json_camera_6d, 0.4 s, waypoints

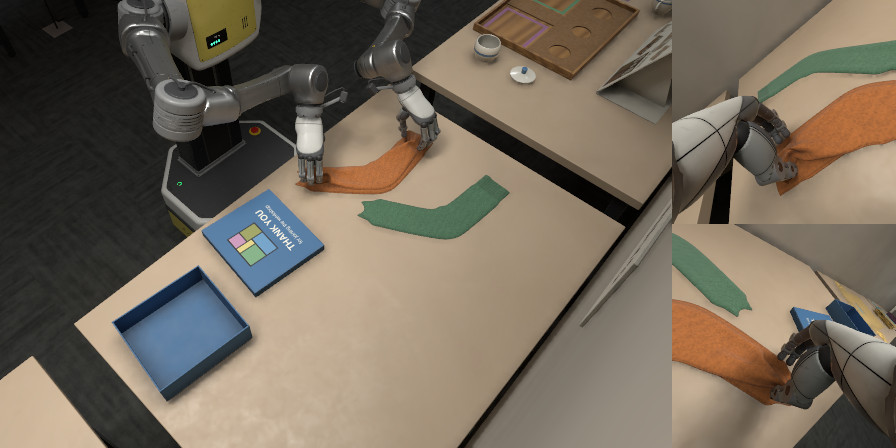R -53 -142 1449, -1 57 82, -2 82 -57, 45, tips 14 21 134, 26 82 136, 6 83 136, -12 82 132. L 210 -233 1517, -1 58 82, -75 -55 37, 42, tips 14 -21 134, 25 -81 136, 7 -78 135, -11 -82 132. Base. Camera 1144, 1 -57 -82
{"right": {"position": [-0.053, -0.142, 1.449], "rotation": [1.000, 0.025, 0.001, -0.020, 0.819, -0.573], "gripper": 0.045, "thumb": [0.014, 0.021, 0.134], "index": [0.026, 0.082, 0.136], "middle": [0.006, 0.083, 0.136], "ring": [-0.012, 0.082, 0.132]}, "left": {"position": [0.210, -0.233, 1.517], "rotation": [-0.660, 0.608, -0.441, -0.751, -0.545, 0.372], "gripper": 0.042, "thumb": [0.014, -0.021, 0.134], "index": [0.025, -0.081, 0.136], "middle": [0.007, -0.078, 0.135], "ring": [-0.011, -0.082, 0.132]}, "base": [0.000, 0.000, 0.000]}

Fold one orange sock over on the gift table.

{"right": {"position": [-0.054, -0.145, 1.445], "rotation": [1.000, 0.024, 0.001, -0.020, 0.819, -0.573], "gripper": 0.052, "thumb": [0.013, 0.017, 0.134], "index": [0.025, 0.086, 0.135], "middle": [0.007, 0.085, 0.136], "ring": [-0.011, 0.084, 0.131]}, "left": {"position": [0.210, -0.235, 1.513], "rotation": [-0.660, 0.609, -0.441, -0.751, -0.545, 0.372], "gripper": 0.052, "thumb": [0.013, -0.016, 0.134], "index": [0.025, -0.085, 0.136], "middle": [0.007, -0.085, 0.135], "ring": [-0.012, -0.086, 0.132]}, "base": [0.000, 0.000, 0.000]}
